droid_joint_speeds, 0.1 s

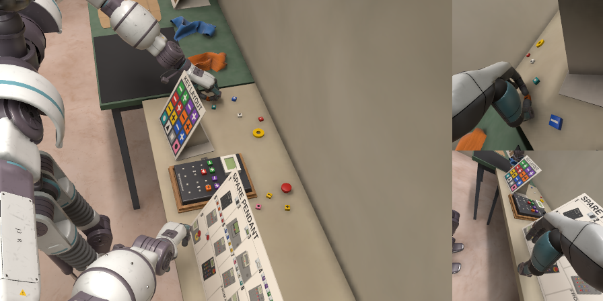R joints 31 90 -73 134 49 -16 3, 310 -293 877, 4 5 -100, 58 81 6, 70, tips 21 13 153, 30 103 155, 6 104 155. L joints 57 73 -93 98 0 -10 64, 578 442 784, 24 6 -97, -85 50 -18, 3, tips 25 -40 133, 28 -72 135, 9 -54 85. Torso joints 569. Base. Camera 275 -1005 2094, 17 65 -74, 97 -24 1

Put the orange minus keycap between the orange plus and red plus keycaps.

[0.00, 0.00, 0.00, 0.00, 0.00, 0.00, 0.00, 0.41, 0.000, 0.000, 0.000, 0.000, 0.000, 0.000, 0.000, 0.000, 0.000, 0.19, 0.05, -0.15, 0.09, 0.15, -0.04, -0.10, 1.00, 0.000, 0.000, 0.000, 0.000, 0.000, 0.000, 0.000, 0.000, 0.000, 0.000, 0.000, 0.000, 0.00]
